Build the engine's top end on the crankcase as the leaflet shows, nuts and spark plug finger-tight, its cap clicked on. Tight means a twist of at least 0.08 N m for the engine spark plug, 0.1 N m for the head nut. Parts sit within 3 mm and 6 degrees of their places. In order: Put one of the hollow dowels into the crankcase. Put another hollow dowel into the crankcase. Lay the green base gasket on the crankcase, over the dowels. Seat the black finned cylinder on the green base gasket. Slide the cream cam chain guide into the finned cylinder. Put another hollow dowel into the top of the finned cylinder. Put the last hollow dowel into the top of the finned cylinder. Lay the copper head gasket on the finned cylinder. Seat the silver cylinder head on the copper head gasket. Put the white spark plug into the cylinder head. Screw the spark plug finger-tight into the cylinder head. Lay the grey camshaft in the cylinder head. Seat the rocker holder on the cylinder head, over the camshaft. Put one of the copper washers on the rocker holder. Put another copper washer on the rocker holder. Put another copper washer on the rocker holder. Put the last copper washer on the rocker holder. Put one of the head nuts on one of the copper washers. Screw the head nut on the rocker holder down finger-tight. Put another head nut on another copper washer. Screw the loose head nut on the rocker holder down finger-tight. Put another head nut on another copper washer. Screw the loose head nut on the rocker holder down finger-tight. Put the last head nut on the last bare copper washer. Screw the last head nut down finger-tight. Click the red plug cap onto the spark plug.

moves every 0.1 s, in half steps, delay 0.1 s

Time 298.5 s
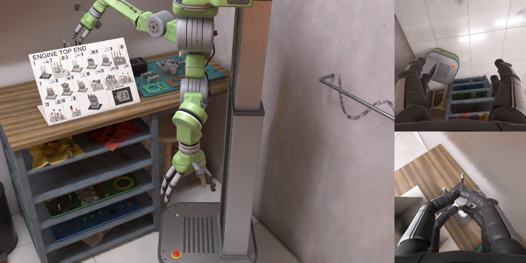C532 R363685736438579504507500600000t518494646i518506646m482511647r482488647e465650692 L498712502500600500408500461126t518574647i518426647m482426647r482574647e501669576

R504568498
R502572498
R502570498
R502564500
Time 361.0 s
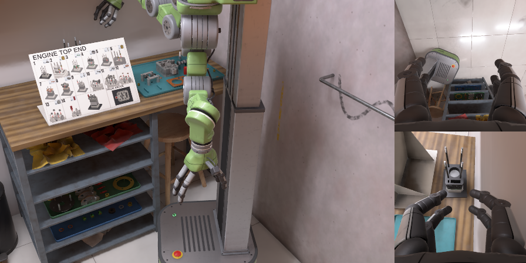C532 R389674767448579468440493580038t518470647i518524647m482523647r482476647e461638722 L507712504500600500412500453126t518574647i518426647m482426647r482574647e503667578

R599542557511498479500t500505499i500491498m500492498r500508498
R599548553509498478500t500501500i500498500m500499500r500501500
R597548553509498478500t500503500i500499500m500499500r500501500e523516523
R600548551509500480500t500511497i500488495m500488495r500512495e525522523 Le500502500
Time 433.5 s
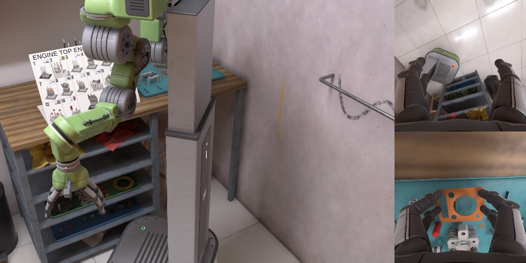C532 R488730740497600492415493447067t518458646i518541647m482550647r482451646e471676671 L419712479500600500401500487126t518574647i518426647m482426647r482574647e441666551

R540452563500508519500m500477498r500523498
R496452576495510506500m500476497r500525498
R449458580489510491500m500474497r500526497
R414466575488508481500m500473497r500528497
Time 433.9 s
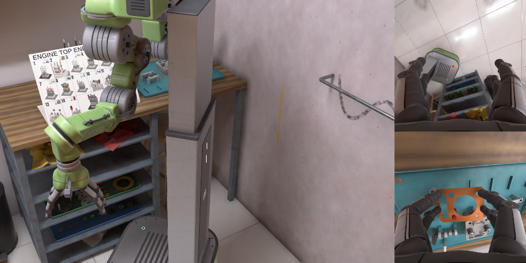C532 R494721753484598492414482452067t518458646i518541647m482550646r482451646e479666686 L419712479500600500401500486126t518574647i518426647m482426647r482574647e441666551

R395472561493508477500m500471496r500529496
R384480546497508476500m500470496r500530496
R383484536500508479500m500469495r500532496
R382492526503510482500m500467495r500533495
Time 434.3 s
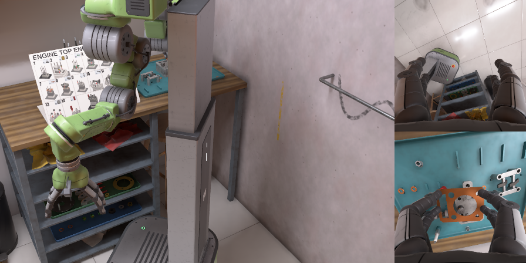C532 R474716767499599485409492459067t518458646i518541647m482550647r482451646e468657699 L419712480500600500401500487126t518574647i518426647m482426647r482574647e441666551

R384500517505512484500m500466494r500534495
R385512506507512489500m500465494r500536494
R386524497509514495500m500463493r500537494
R402540486509516501500m500462493r500538493
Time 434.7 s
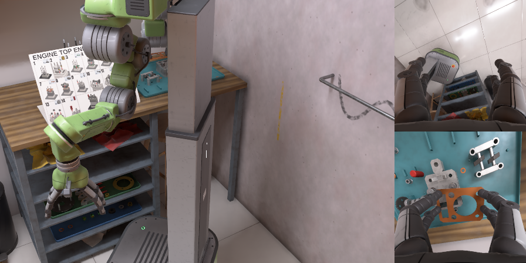C532 R450716771509599487406504466067t518458646i518541647m482549646r482451646e454654703 L419712480500600500401500487126t518574647i518426647m482426647r482574647e441666551

R423548482509516508500m500461492r500539493
R454554481505512511500m500460492r500541492
R478552484504508511500m500459491r500542491
R495546489502504508500m500458491r500543491
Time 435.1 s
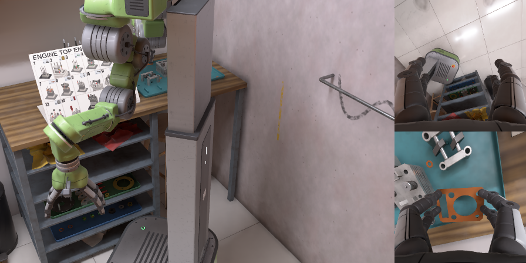C532 R432726768505599491403503477067t518458646i518541647m482549647r482451647e448659699 L419712480500600500401500487126t518574647i518426647m482426647r482574647e441666551

R500538494m500457491r500544491
R501528497m500456490r500545490
R501520498m500455490
R501512498m500454490r500546490
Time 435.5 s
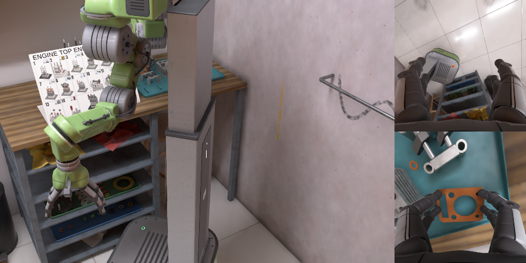C532 R431735767502600491402500479067t518458646i518541647m482549647r482451647e448663698 L419712480500600500401500487126t518574647i518426647m482426647r482574647e441666551

R501508498
R501504498
hold
hold
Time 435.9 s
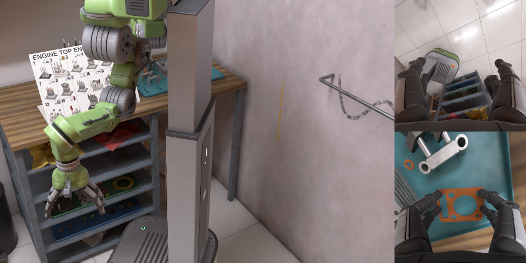C532 R431738767502600491402500478067t518458646i518541647m482549647r482451647e448663698 L419712480500600500401500487126t518574647i518426647m482426647r482574647e441666551

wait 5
Rt500492500i500509500m500460493r500539493
Rt500486500i500514500m500466496r500534496
Rm500467497r500533497
Rm500468497r500532497
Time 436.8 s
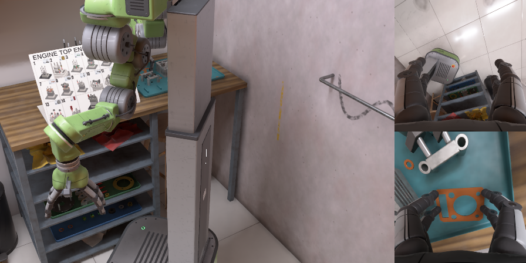C532 R431738767502600492402500478086t518448647i518551647m482549647r482451647e448663698 L419712480500600500401500487126t518574647i518426647m482426647r482574647e441666551

R501498497m500469497r500531497
Rm500470497r500529497
Rm500471498r500528498
Rm500472498r500527498
Rm500474498r500526498
Rm500475498r500524498
Rm500476498r500523498
Rm500477498r500522498
Rm500479498r500521498
Rm500480498r500519498
Rm500481499r500518499
Rm500482499r500517499
Rm500483499r500516499
Rm500485499r500514499
Rm500486499r500513499
Rm500487499r500512499
Rm500488499r500511499
Rm500490499r500510499
Rm500491500r500509500
Rm500492500r500507500
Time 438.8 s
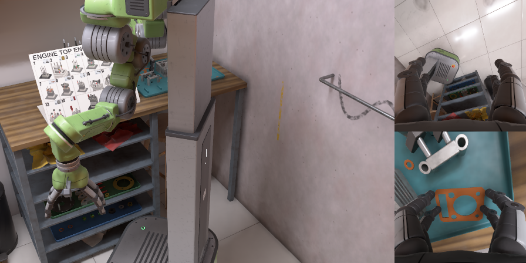C532 R431738767502600492402500478095t518444646i518555647m482549647r482450647e448663698 L419712480500600500401500487126t518574647i518426647m482426647r482574647e441666551

Rm500493500r500506500
Rm500494500r500505500
Rm500495500r500504500
Rm500497500r500503500
Rm500498500r500501500
Rm500499500r500500501
Rm500500501r500499500
Rm500501500r500498500
Rm500504500r500497500
Rm500505500r500495500
Rm500505500
Rm500504499
R501498497m500504499
Rm500502500
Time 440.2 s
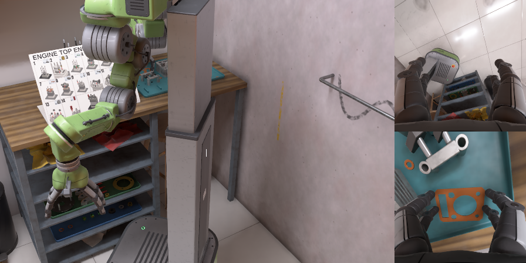C532 R431738767502600492402500478095t518444646i518555647m482554647r482445647e448663698 L419712480500600500401500487126t518574647i518426647m482426647r482574647e441666551

R501494497500502500500
R502490499m500499500
R502486499
R501480498
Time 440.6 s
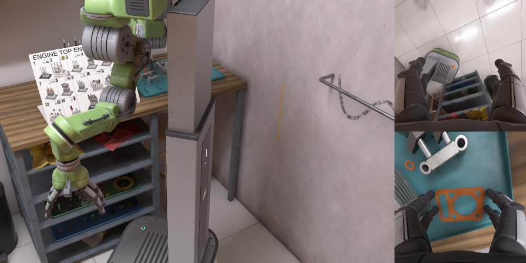C532 R431737767502600491402500479095t518444646i518555647m482556647r482445647e448663698 L419712480500600500401500487126t518574647i518426647m482426647r482574647e441666551

R501476498
R501476498
R501484497
hold
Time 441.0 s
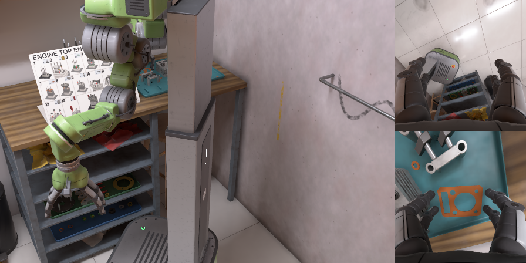C532 R431733767502600492402500479095t518444646i518555647m482555647r482445647e449662698 L419712480500600500401500487126t518574647i518426647m482426647r482574647e441666551

hold
hold
R502496499500492500500t500505500i500495500m500495500r500504500
R502494499501484502500i500490500r500509500
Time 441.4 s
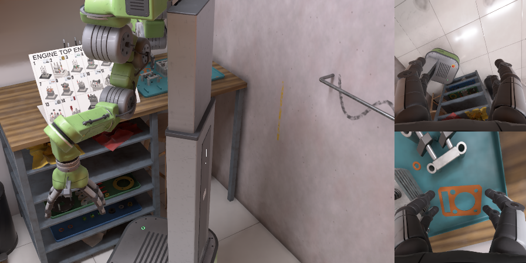C532 R431732767502600491402500479095t518444646i518555647m482555647r482445647e449662698 L419712480500600500401500487126t518574647i518426647m482426647r482574647e441666551

R502492499501474502500t500505500i500496500m500495500
R504494499501466502500i500496500m500495500r500504500
R503494501503454501500t500502500i500497500m500495500r500503500
R502494501501446502500t500502500
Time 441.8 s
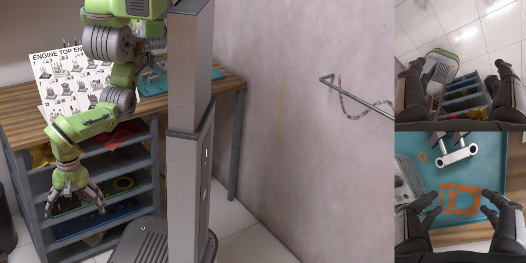C532 R432731768502600492409499458083t518450646i518548647m482549646r482453647e449662698 L419712480500600500401500487126t518574647i518426647m482426647r482574647e441666551

R502494499501440502500t500503500m500497500
R500494500501434504500t501500500
R502498499501432502500t500505500i500491499m500491500r500509499
R503496501503432501500t500502500i500499500m500499500r500500499
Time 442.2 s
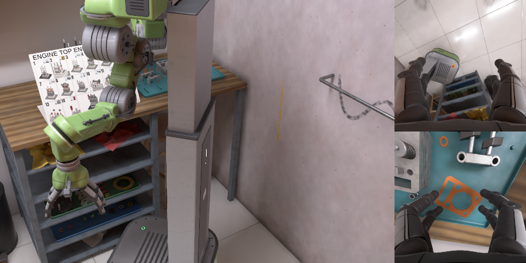C532 R432731768504600494437498422078t519452646i518546647m482546646r482455647e449664697 L419712480500600500401500487126t518574647i518426647m482426647r482574647e441666551

R503494503503432501500t500505500i500495500m500495500r500505500
R505492503502432499500t500500501i500504500m500504500r500496500
R506492506502436499500t500499500r500497500
R508494506503442497500t500499500
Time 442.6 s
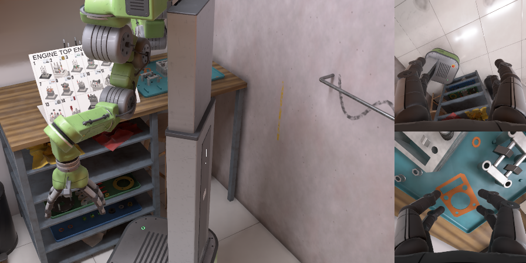C532 R433730769506600498482499402071t519455647i518542647m482543647r482458647e448666696 L419712480500600500401500487126t518574647i518426647m482426647r482574647e441666551

R508494506503450497500
R506500505501460496500
R506508505501474497500
R503514503501484497500
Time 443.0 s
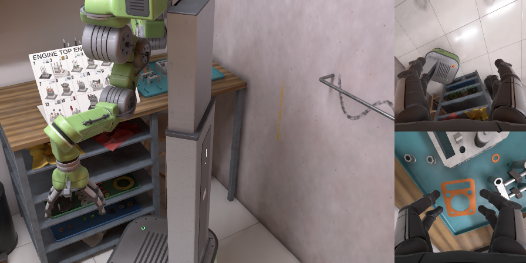C532 R434730771508600501516500401074t519455647i518545646m482545647r482455646e448667696 L419712480500600500401500487126t518574647i518426647m482426647r482574647e441666551

R501516498
R501512497
R501506498
hold
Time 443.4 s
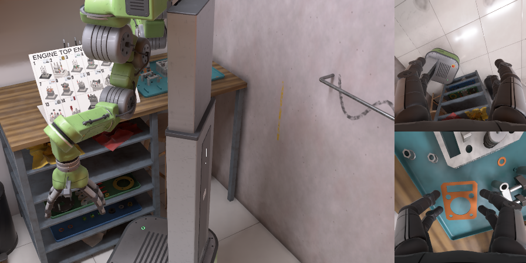C532 R434733772509600502521500402074t519455647i518545646m482545647r482455646e448668696 L419712480500600500401500487126t518574647i518426647m482426647r482574647e441666551

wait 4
R501498498
hold
hold
R501504498500496500500
R499510498500492500500
R499514498
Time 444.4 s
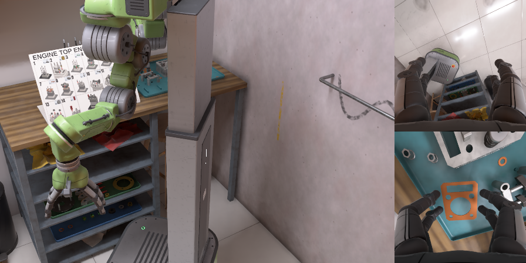C532 R434734772509600502521500402074t519455647i518545646m482545647r482455646e448668696 L419712480500600500401500487126t518574647i518426647m482426647r482574647e441666551

R499516498
R501516498
R501510498
R501504497
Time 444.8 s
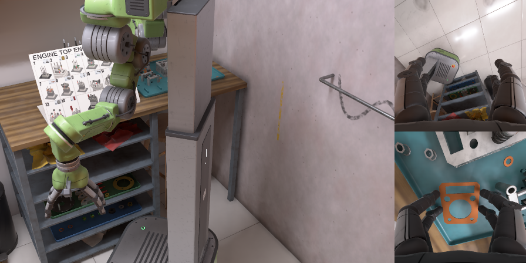C532 R434737772509600502524500403074t519455647i518545646m482545647r482455646e448669696 L419712480500600500401500487126t518574647i518426647m482426647r482574647e441666551

R501502497500498500500
hold
hold
Rt500503500i500497500m500497500r500503500
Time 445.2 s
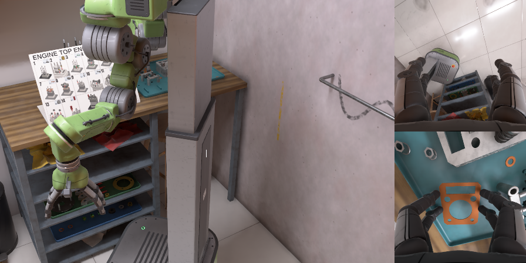C532 R434738772509600502525500403074t519455647i518545646m482545646r482455646e448669696 L419712479500600500401500487126t518574647i518426647m482426647r482574647e441666551

Rt500508500i500491500m500491500r500509500
Rt500512500i500488500m500488500r500513500
Rt500511500i500490500m500488500
Rt500503500i500495500m500494500r500506500
Rt500503499i500493499m500489499r500511499
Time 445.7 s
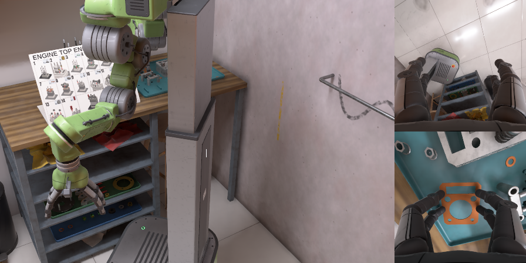C532 R434738772509600502525500403054t518465647i518535646m482541647r482460647e448669696 L419712479500600500401500487126t518574647i518426647m482426647r482574647e441666551

Rt500504499i500490498m500485498r500515498
Rt500505499
Rt500503499
Ri500498500
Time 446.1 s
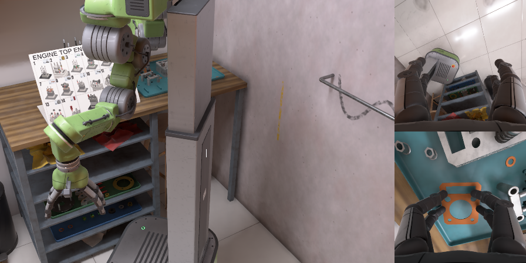C532 R434738772509600502525500403040t518470646i518526645m482541647r482460647e448669696 L419712479500600500401500487126t518574647i518426647m482426647r482574647e441666551

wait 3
R501496496
R501488496
R501478498
R501474498
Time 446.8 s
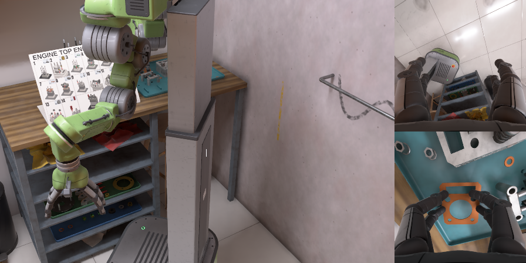C532 R434737772509600502525500403037t518471645i518524645m482541647r482460647e448669696 L419712480500600500401500487126t518574647i518426647m482426647r482574647e441666551

R501480497
hold
hold
hold
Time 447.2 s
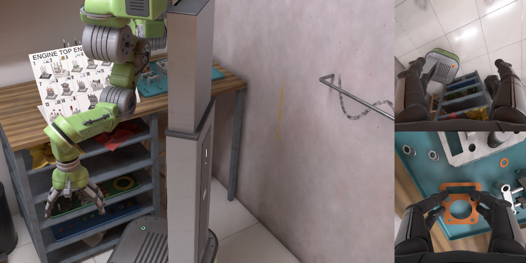C532 R434734772509600502525500403037t518471645i518524645m482541647r482460647e448668696 L419712479500600500401500487126t518574647i518426647m482426647r482574647e441666551

R493488496500498500500
R481476493500496500500
R467464489498492501500
R458452486496490499500
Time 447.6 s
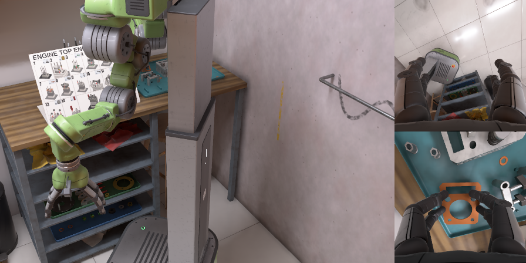C532 R432732771509600502526500403037t518471645i518524645m482541647r482460647e447668696 L419711480500600500401500487126t518574647i518426647m482426647r482574647e441666551

R447438483496486499500
R435428480496484499500
R428422476496484501500
R423416474498484501500
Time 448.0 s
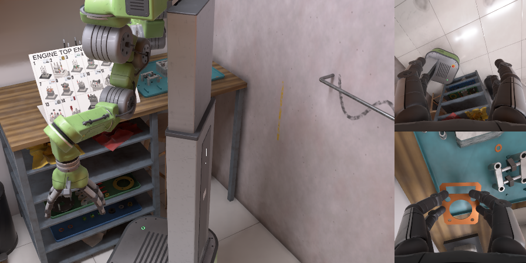C532 R421720768509600500535497406037t518471645i518524645m482541647r482460647e442663696 L419712480500600500401500487126t518574647i518426647m482426647r482574647e441666551

R420414470499482502500
R419412468501482502500
R422412465501480504500
R424416465503480503500
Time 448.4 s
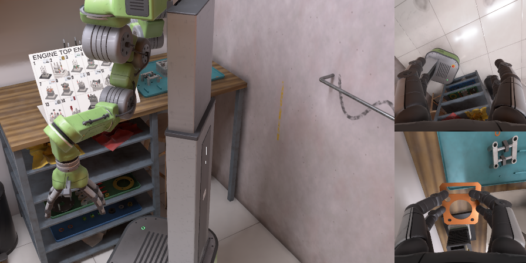C532 R404702763508600502547497412037t518471645i518524645m482541647r482460647e434655694 L419712480500600500401500487126t518574647i518426647m482426647r482574647e441666551

R430426463502484501500
R438438463503488501500
R447454464501492502500
R454466466e477464486
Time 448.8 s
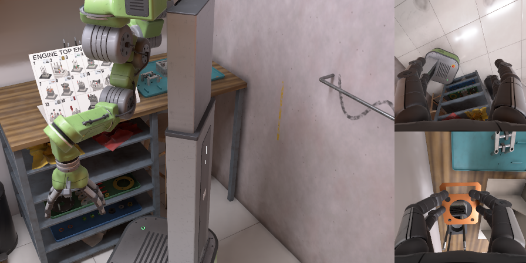C532 R389687755507600505557500418037t518471645i518524645m482541647r482460647e427646691 L419712480500600500401500487126t518574647i518426647m482426647r482574647e441666551

R459474469
R463480469500500500500
R465490469
R466492473
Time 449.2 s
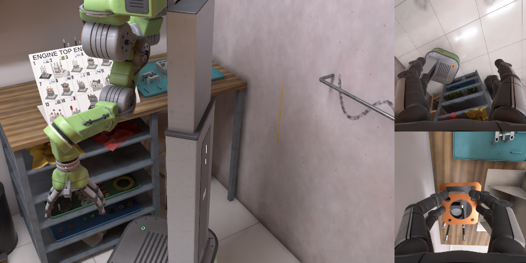C532 R380682750506600505558501419037t518471645i518524645m482541647r482460647e423640688 L419712480500600500401500487126t518574647i518426647m482426647r482574647e441665551

R472498477
R478498482
R488498489
hold
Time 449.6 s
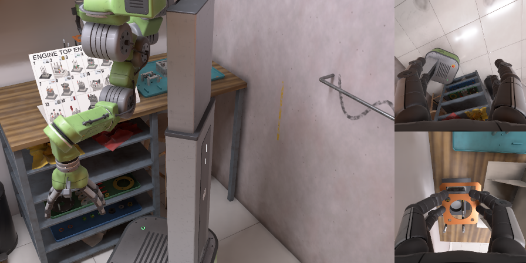C532 R373681744507600505558500419037t518471645i518524645m482541647r482460647e420639686 L419712479500600500401500487126t518574647i518426647m482426647r482574647e441665551

hold
hold
hold
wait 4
R488496495
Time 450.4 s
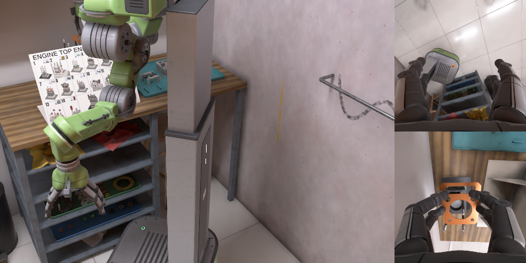C532 R372681744506600505558500419037t518471645i518524645m482541647r482460647e419639686 L419712480500600500401500487126t518574647i518426647m482426647r482574647e441665551

R475496493
R462498491
R457498490
R464496490
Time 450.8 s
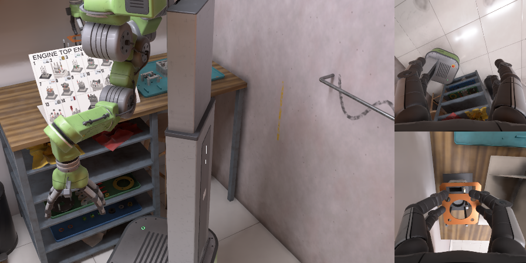C532 R366681743507600505558500419037t518471645i518524645m482541647r482460647e416637687 L419712480500600500401500486126t518574647i518426647m482426647r482574647e441665551

R475496493
R486500494
R490500495500498500500
R495504497
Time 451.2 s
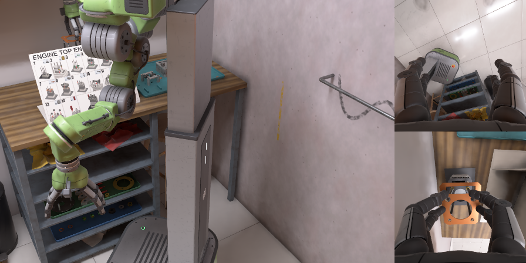C532 R361681742507600505558500419037t518471645i518524645m482541647r482460647e412635687 L419712479500600500401500487126t518574647i518426647m482426647r482574647e441665551

R499506498
R501508497
R501508497
R501508497
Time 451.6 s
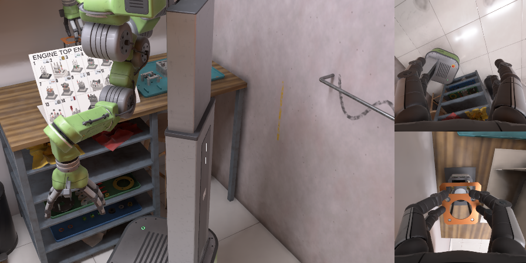C532 R360683742507600505559500419037t518471645i518524645m482541647r482460647e412636687 L419712480500600500401500487126t518574647i518426647m482426647r482574647e441665551

R504508499
hold
hold
R501498498
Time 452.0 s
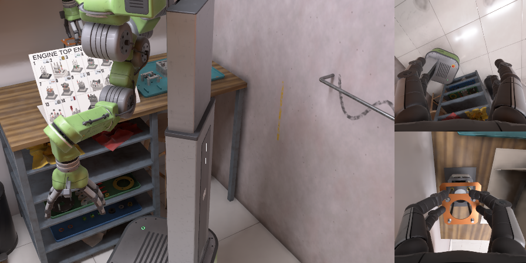C532 R360685742507600505559500419037t518471645i518524645m482541647r482460647e412637687 L419712480500600500401500487126t518574647i518426647m482426647r482574647e441665551

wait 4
R503510497499500502500
R504522499497500505500
R504538499496500508500
R503546501494500508500
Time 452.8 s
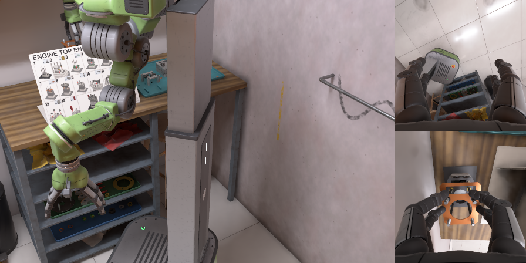C532 R360688742505600504559500419037t518471645i518524645m482541647r482460647e413639687 L419712479500600500401500487126t518574647i518426647m482426647r482574647e441665551

R504550501496500508500
R504546499498500507500
R503542497
R501532498498500501500
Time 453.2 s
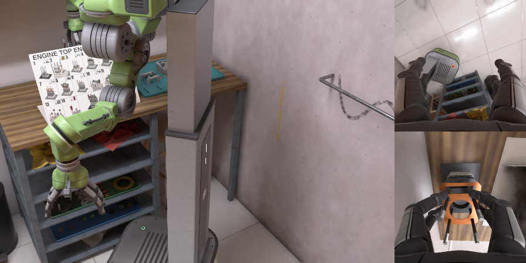C532 R360698742500600501559500419037t518471645i518524645m482541647r482460647e415646688 L419712480500600500401500487126t518574647i518426647m482426647r482574647e441665551

R501522498
R501516498
R501516498
R501516497i500503501
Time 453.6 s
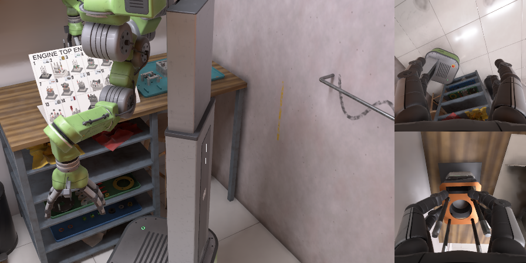C532 R360704742500600500559500419034t518471645i518521644m482541647r482460647e415648688 L419712479500600500401500487126t518574647i518426647m482426647r482574647e441665551

R503516497
R503518497m500484498
hold
hold
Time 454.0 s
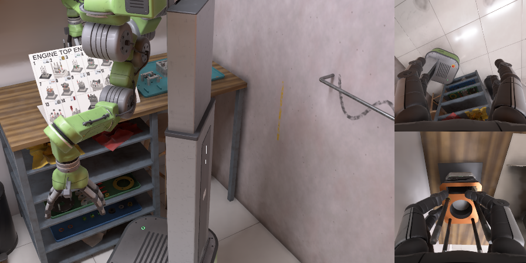C532 R360705742500600500559500419029t518471645i518516642m482541647r482461647e415648688 L419712479500600500401500486126t518574647i518426647m482426647r482574647e441665551

R503512497501500502500
hold
hold
hold
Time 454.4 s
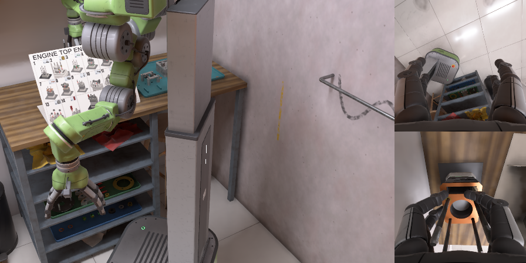C532 R360705742500600500559500419028t518471645i518515642m482542647r482462647e415649688 L419712479500600500401500487126t518574647i518426647m482426647r482574647e441665551

hold
hold
hold
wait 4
R502498499500500500500
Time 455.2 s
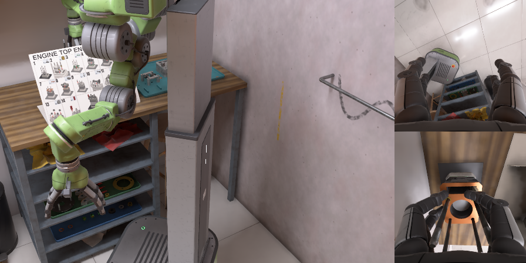C532 R360706742500600500559500419028t518471645i518515642m482542647r482462647e415649688 L419712479500600500401500487126t518574647i518426647m482426647r482574647e441665551

Ri500510503
hold
Ri500508502
R501498498500500500500
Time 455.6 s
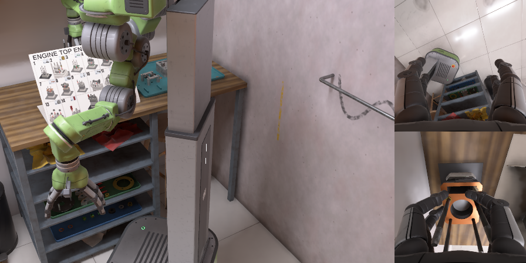C532 R360705742501600500559500419030t518471645i518517643m482542647r482462647e414648688 L419712479500600500401500487126t518574647i518426647m482426647r482574647e441665551

hold
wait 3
Rt500498500i500508502m500485498r500511498
Rt500492501i500516503m500492499r500504499
Rt500486502i500525504m500501500r500495500
